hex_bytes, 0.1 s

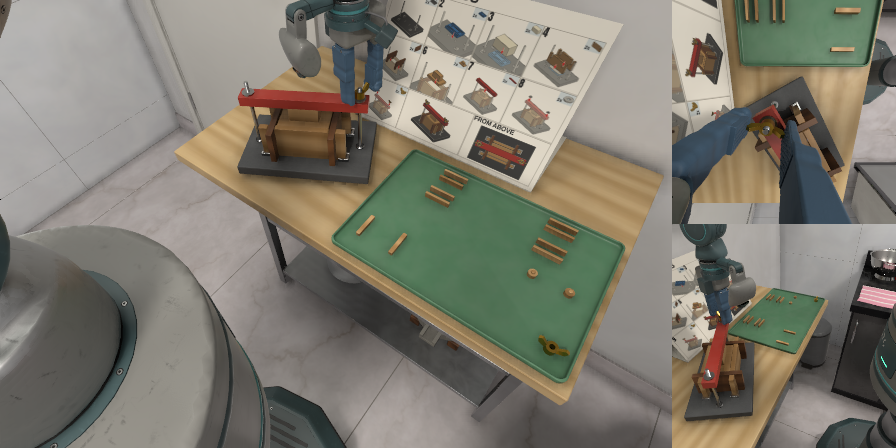R 3 447 627, 0 100 -1, -81 0 -58, 41. Camera 1412, -4 80 60, 100 5 0

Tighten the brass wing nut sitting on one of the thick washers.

7DC7FD80180180A9B19A8
